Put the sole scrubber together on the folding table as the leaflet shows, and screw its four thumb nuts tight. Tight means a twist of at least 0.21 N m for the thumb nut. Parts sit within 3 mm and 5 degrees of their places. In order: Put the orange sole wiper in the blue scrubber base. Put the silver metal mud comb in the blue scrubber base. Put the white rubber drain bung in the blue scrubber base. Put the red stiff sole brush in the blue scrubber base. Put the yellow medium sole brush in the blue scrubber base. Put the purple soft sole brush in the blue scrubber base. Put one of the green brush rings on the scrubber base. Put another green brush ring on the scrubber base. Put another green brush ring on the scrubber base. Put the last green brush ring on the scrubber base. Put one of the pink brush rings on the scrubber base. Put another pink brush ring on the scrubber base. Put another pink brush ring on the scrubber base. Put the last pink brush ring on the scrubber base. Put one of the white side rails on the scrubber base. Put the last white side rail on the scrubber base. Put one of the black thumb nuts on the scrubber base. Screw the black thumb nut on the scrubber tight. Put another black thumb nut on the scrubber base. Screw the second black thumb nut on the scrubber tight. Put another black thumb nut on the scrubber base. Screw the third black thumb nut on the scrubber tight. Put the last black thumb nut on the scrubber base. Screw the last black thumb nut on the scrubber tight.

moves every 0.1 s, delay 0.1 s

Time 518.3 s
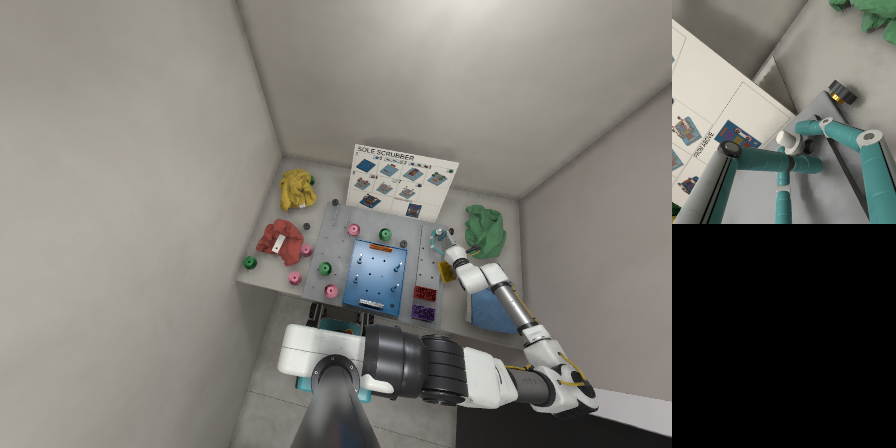C566 R612769362492550586505586450036t500536674i517511701m485508700e635689223

hold
hold
hold
R499500500
R499501500
Rt500499502i497497498m500501500
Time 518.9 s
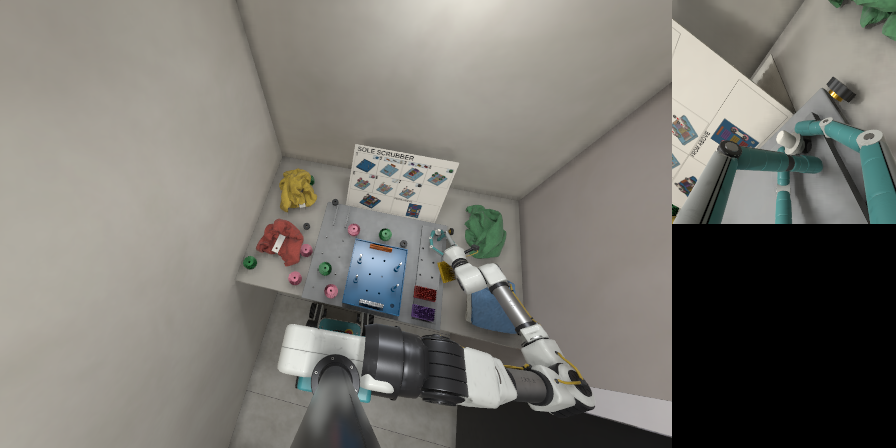C566 R612770363492551586505586450036t500536674i517510701m485508700e635690223

Ri497496498
Rt500499503m501501499
Ri496498498m504500498
Ri495500498m506500498
Rt500501499i494501499m507499498
